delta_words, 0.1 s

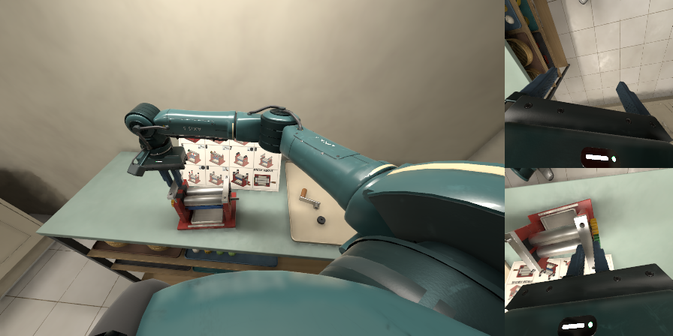R -241 390 350, 0 100 0, -100 0 -5, 17. L -486 309 -89, 0 100 0, -48 0 -88, 110. Base. Head -31 43. Camera 562, 0 69 73, 100 0 0

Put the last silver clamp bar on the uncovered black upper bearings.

R right 2 down 3 close 17 L right 0 B500500500
